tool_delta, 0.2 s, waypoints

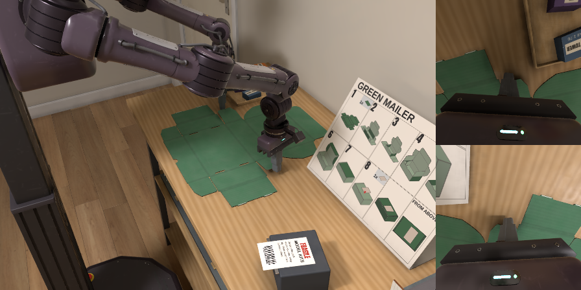R 121 832 1010, 2 100 -5, -74 -2 -67, 0. L -36 833 1374, -2 100 5, 100 2 5, 0. Base. Camera 860, -4 59 81, 100 6 0

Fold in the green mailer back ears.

R488497479500498500500 L491503479499498500501 B500500500
